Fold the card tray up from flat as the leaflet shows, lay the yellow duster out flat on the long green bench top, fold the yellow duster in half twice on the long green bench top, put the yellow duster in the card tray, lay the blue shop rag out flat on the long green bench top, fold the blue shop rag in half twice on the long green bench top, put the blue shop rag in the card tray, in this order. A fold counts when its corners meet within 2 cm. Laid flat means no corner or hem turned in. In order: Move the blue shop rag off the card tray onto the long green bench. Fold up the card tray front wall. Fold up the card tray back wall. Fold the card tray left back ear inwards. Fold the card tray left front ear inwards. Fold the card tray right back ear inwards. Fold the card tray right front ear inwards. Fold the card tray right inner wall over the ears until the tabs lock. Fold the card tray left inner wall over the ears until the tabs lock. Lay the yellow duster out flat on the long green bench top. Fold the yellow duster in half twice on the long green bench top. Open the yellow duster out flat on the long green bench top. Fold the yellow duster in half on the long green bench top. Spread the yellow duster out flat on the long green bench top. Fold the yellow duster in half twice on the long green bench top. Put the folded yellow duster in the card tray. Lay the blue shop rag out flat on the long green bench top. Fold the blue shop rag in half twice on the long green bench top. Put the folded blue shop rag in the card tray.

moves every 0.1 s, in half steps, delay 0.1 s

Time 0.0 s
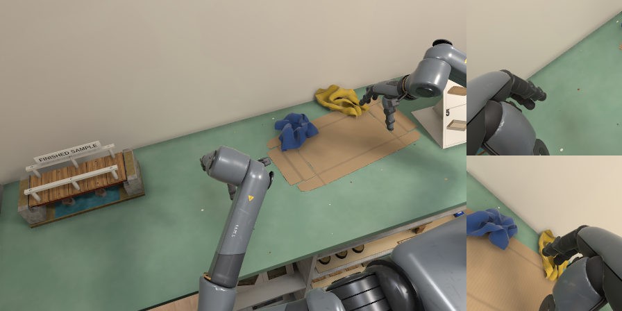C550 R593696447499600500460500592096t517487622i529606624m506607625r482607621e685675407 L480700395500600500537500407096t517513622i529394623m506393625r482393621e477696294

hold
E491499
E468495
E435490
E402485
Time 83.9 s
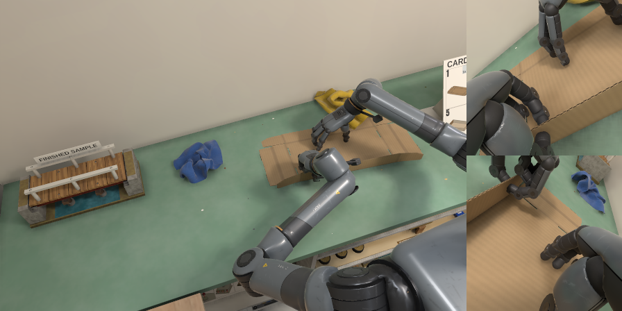C550 R570749467500600498403500477088t517494624i528599625m506599625r483599621e651704410 L548748431502600501531500405000t517464608i524451609m506455564r487458557e499715337

R495498481 L492500484
R491496470500498500500 L487500475500498500500
R489494463500496500500 L483500469
R488494460502494501500 L481498468500498500500
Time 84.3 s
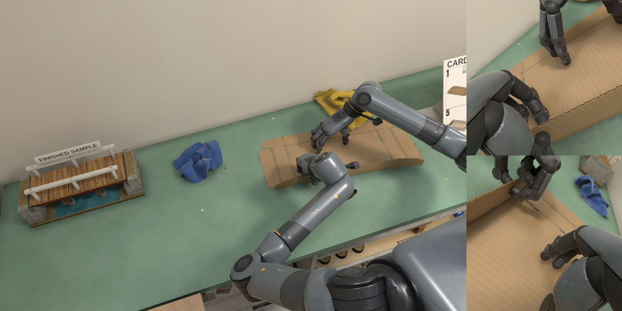C550 R568748462500600498403499476088t517494624i528599625m506599625r483599621e653706409 L546748427502600501532500405000t517464607i524451609m506455564r487458557e497716334

R488494460 L481500468
R487494462499496502500 L483500469497498501500
R487496462499496502500 L481500468
R487494462499496502500 L481498468500498500500
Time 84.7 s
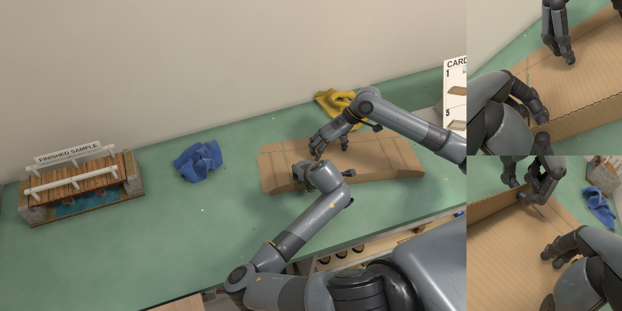C550 R565747454499600499404499472088t517494624i528599625m506599625r483599621e655708407 L542747420501600500533500406000t517464607i524451609m506455564r487458557e494716328

R488494460500496500500 L481500466500496500500
R488494460500494500500 L481500466
R487496462 L483500469
R487496462500496500500 L483500469497498501500e482490471
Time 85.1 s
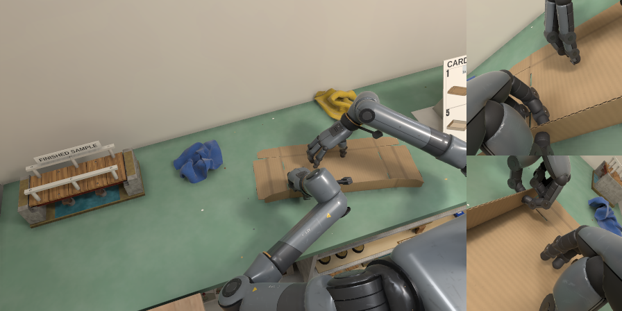C550 R563746446499600499405499469088t517494624i528599625m506599625r483599621e657710405 L537747413501600501535500406000t517464607i524451609m506455564r487458557e491716320

R486496460500496500500 L483498469
R486496460499494502500 L483498469
R488496460 L483498469500498500500
R489496463500496500500 L484500472t503492496i500508493r500499499
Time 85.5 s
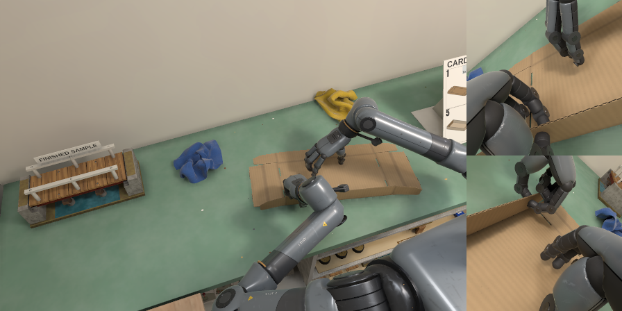C550 R560745437498600499406498466088t517494624i528599625m506599625r483599621e658712404 L534747406501600500536500407000t516464607i524451609m506455564r487458557e487714314

R490496468500496500500 L485500474497498501500
R492496477 L489500480
R495498485500498500500 L491500485
R498498490 L497500492500498500500
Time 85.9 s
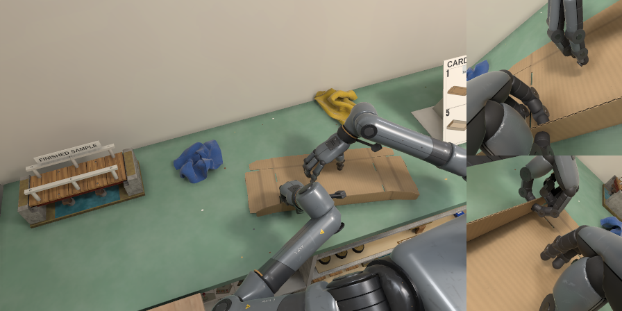C550 R558744431498600499407498464088t517494624i528599625m506599625r483599621e658713403 L531747401500600499537499407000t517464607i524451609m506455564r486457556e485713308

hold
L500502500500500500500
L500500500
hold
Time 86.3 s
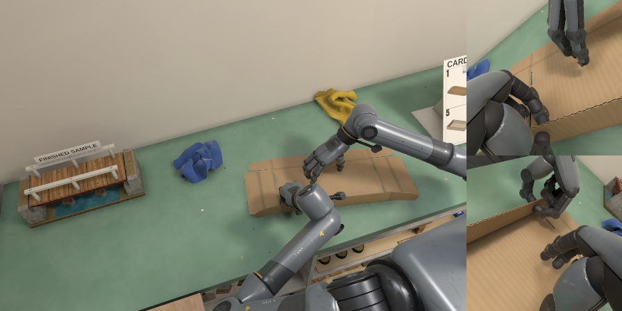C550 R558744430498600499407498463088t517494624i528599625m506599625r483599621e658713402 L530747401500600500537500407000t517464607i524451609m506455564r486457556e485712307

R500500500 L500500500500498500500
R498502499 L498500499500494500500
R496502498 L498500499500492500500
R496500498 L500500500500490500500
R496500498 L501500498500490500500
